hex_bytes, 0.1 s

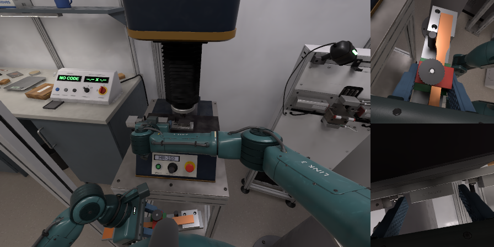R -107 408 488, 6 43 90, -100 -1 7, 80. L -76 502 158, 62 79 6, 11 0 -99, 44. Base. Head -6 40. Camera 584, 0 64 76, 100 0 0

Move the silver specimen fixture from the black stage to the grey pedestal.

7F77FD83980080080044B800800800800800800F65800800800800800
